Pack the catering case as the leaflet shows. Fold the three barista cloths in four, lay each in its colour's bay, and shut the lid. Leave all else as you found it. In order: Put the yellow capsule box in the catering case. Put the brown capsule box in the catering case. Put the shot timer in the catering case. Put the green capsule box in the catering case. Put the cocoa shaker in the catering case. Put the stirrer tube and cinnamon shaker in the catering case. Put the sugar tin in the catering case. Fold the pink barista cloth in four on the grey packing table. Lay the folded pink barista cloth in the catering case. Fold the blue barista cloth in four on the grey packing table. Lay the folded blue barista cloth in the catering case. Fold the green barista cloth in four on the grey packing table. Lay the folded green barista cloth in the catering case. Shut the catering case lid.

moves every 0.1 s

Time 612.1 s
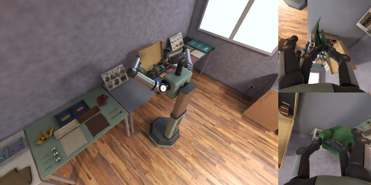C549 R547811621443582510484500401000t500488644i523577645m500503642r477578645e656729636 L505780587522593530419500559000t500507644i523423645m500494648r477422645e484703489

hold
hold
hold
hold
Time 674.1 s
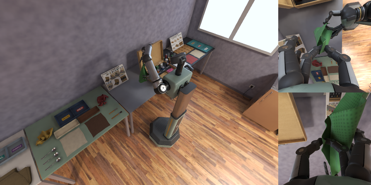C549 R527824619425515564435500424000t500488643i523579645m500504644r477578645e654827590 L518776616501600500547500412000t500507644i523423645m500494648r477422645e522698538

hold
Ri500499500
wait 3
R502500498500498500500 L500499498500504500500
R503500497500497499500 L500500499500509500500
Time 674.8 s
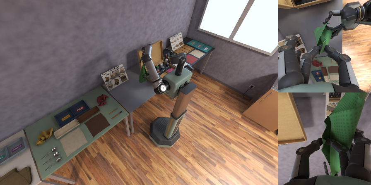C549 R528824619424515563436500423000t500488643i523577645m500504644r477577645e654826591 L518776616501600500545500410000t500507644i523423645m500494648r477422645e522698538

R505501496499496498500 L500500499500513501500
R506501495498495497500 L500500499500517501500
R507500494498494497500 L500501499500519500500
R507500494499494497500 L499501499500519500500
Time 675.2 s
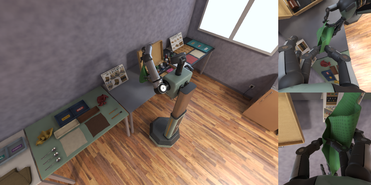C549 R530824617420519557441500419000t500488643i523577645m500504644r477577645e660824595 L518776616500600500522500402000t500507644i523423645m500494648r477422645e524697538

R506501494499494497500 L498501499500519500500
R505501494498494497500 L499501499500519500500
R506500494498494497500 L499501499500519500500
R507499493498494497500 L499501499500519500500
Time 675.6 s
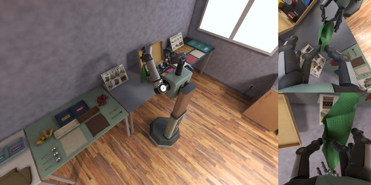C549 R533825615417524550449501414000t500488643i523577645m500504644r477577645e667819600 L517777617500600499492499400000t500507644i523423645m500494648r477422645e525696538

R507500493499494497500 L499502498500519500500
R506500493499494497500 L499502498500519500500
R506500493498494497500 L498502498501519499500
R506499493498494497500 L498503498501519499500
